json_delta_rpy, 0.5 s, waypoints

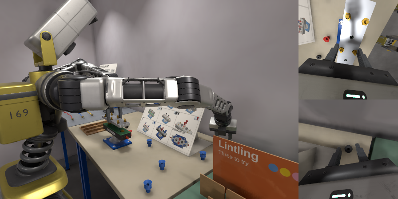R 650 -392 44, 49 13 -86, 26 -97 0, 44. L 344 64 137, 0 0 -100, -99 16 0, 56. Base. Camera -137 -681 405, 70 69 -20, 70 -71 -5

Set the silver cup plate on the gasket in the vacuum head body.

{"right": {"position": {"x": -0.3, "y": -0.3, "z": 0.3}}, "left": {"position": {"x": 0.1, "y": 0.1, "z": -4.5}, "rotation": {"roll": -0.5, "pitch": -0.1, "yaw": 0.0}, "grip": 0.42}, "base": {"forward": -0.1, "left": 0.0, "turn_left": 0.0}}
